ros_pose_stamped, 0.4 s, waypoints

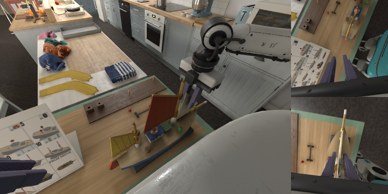R 312 -348 210, 0 1 -100, -100 -1 0, 24. L 293 114 318, 14 -24 -96, -86 -52 0, 24. Base. Head -32 47. Camera 138 -42 577, 58 -36 -73, -53 -85 0
right_pose: {position: {x: 0.3124, y: -0.3483, z: 0.2103}, orientation: {x: -0.712, y: 0.702, z: 0.002, w: 0.002}}
right_gripper: {position: 0.0240}
left_pose: {position: {x: 0.2933, y: 0.1136, z: 0.3183}, orientation: {x: 0.862, y: -0.487, z: 0.122, w: 0.071}}
left_gripper: {position: 0.0240}
base: {forward: 0.0000, left: 0.0000, turn_left: 0.000}
head: {pan: -0.557, tilt: 0.821}

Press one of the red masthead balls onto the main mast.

right_pose: {position: {x: 0.3117, y: -0.3492, z: 0.2149}, orientation: {x: -0.710, y: 0.705, z: 0.000, w: 0.003}}
left_pose: {position: {x: 0.2934, y: 0.1131, z: 0.3183}, orientation: {x: 0.859, y: -0.491, z: 0.124, w: 0.070}}
base: {forward: 0.0000, left: 0.0000, turn_left: 0.001}
head: {pan: -0.540, tilt: 0.821}
